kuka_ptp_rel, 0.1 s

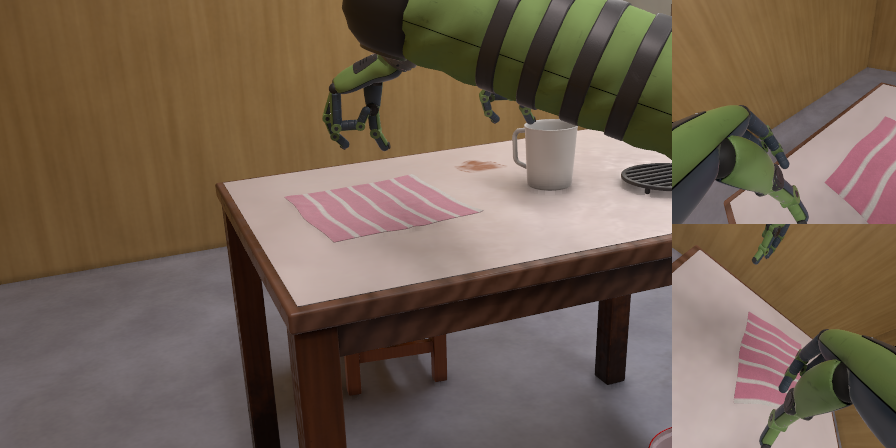R joints -8 3 -29 132 82 5 -140, 519 -404 182, 17 -25 -95, 89 45 4, 30, tips 16 6 147, 16 67 143, 6 34 81. L joints 1 68 63 91 -113 82 116, 679 -132 193, 17 -24 -96, -90 -42 -5, 30, tips 16 -6 147, 16 -67 143, 6 -34 80. Torso joints 429. Camera 176 857 452, 46 -82 -33, -88 -47 -7

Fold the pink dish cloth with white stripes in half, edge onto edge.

R: PTP_REL {A1 -3.76, A2 0.80, A3 -3.72, A4 0.05, A5 3.30, A6 0.92, A7 -4.08}
R: GRIP(30.7)
R: SET_thumb({thumb_x 0.1, thumb_y 1.1, thumb_z 0.0})
L: PTP_REL {A1 -0.30, A2 0.45, A3 -0.14, A4 -0.45, A5 -0.26, A6 0.26, A7 1.44}
L: GRIP(30.4)
L: SET_thumb({thumb_x 0.1, thumb_y -1.1, thumb_z 0.0})
SET_torso({t1 -0.9})
